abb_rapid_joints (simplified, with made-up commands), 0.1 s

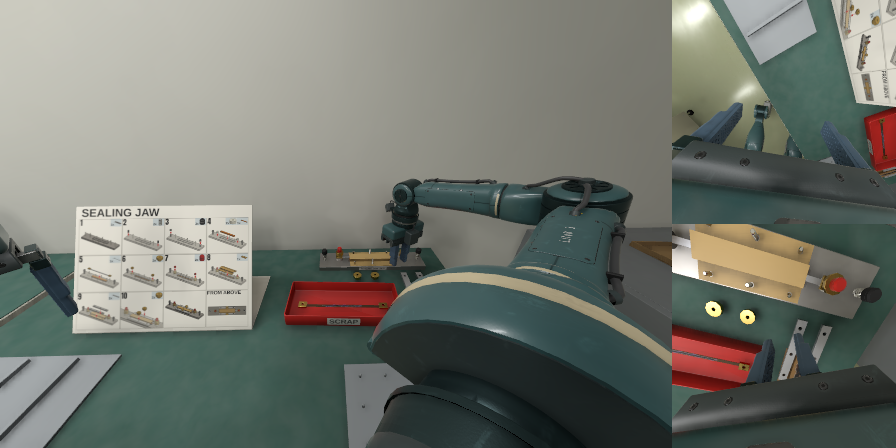R joints 60 106 -71 95 97 -80 13, 279 -608 908, -1 -1 -100, -39 -92 1, 28. L joints 113 17 -92 79 -69 98 -117, 478 43 1088, 0 0 -100, 0 -100 0, 110. Torso joints 354. Base. Head -51 28. Camera 86 -71 1310, 55 -69 -47, -78 -63 0
T_ROB_R: MoveAbsJ [59.7,106.4,-70.7,95.1,96.6,-79.6,12.6], v10, fine, tool0;
T_ROB_R: g_MoveTo 28.3;
T_ROB_L: MoveAbsJ [112.9,16.8,-92.4,79.0,-69.1,98.3,-116.7], v10, fine, tool0;
T_ROB_L: g_MoveTo 110.0;
Set_torso [353.5];
Set_base [0.0,0.0,0.0];
Set_head [-51.3,27.8];

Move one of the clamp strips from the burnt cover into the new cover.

T_ROB_R: MoveAbsJ [57.5,111.7,-76.5,99.5,98.8,-72.0,31.6], v300, fine, tool0;
T_ROB_L: MoveAbsJ [112.9,16.7,-92.4,78.9,-69.2,98.3,-116.7], v10, fine, tool0;
Set_base [0.1,0.2,0.0];
